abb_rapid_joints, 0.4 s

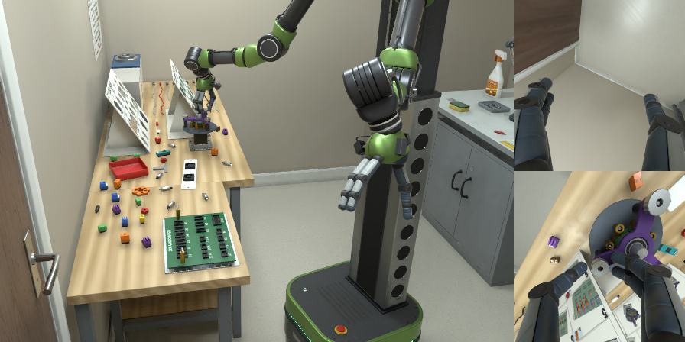R joints 47 25 58 -35 -92 -75, 393 -635 951, 6 3 -100, 87 49 7, 34, tips 0 -26 146, 12 25 147, -12 25 147. L joints 41 37 76 -30 -114 -46, 532 685 1181, 33 34 -88, -94 6 -33, 126, tips 0 75 145, 12 -74 147, -12 -74 147. Torso joints 840. Base. Camera 1102 1327 1654, -40 -81 -43, -90 44 1
T_ROB_R: MoveAbsJ [47.2,24.7,58.4,-34.9,-91.9,-75.2], vmax, fine, tool0;
T_ROB_R: g_MoveTo 34.3;
T_ROB_R: Set_thumb [0.0,-26.3,145.8];
T_ROB_R: Set_index [11.5,25.3,146.6];
T_ROB_R: Set_middle [-11.5,24.9,146.6];
T_ROB_L: MoveAbsJ [41.0,36.5,76.4,-30.0,-113.8,-46.0], vmax, fine, tool0;
T_ROB_L: g_MoveTo 126.1;
T_ROB_L: Set_thumb [0.0,75.2,145.4];
T_ROB_L: Set_index [11.5,-74.1,146.5];
T_ROB_L: Set_middle [-11.5,-74.1,146.5];
Set_torso [840.0];
Set_base [0.0,0.0,0.0];

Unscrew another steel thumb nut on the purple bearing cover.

T_ROB_R: MoveAbsJ [49.3,31.7,46.9,-22.4,-106.6,-39.5], vmax, fine, tool0;
T_ROB_R: g_MoveTo 34.2;
T_ROB_R: Set_thumb [0.0,-26.2,145.9];
T_ROB_R: Set_index [11.5,25.8,146.3];
T_ROB_R: Set_middle [-11.5,24.6,146.8];
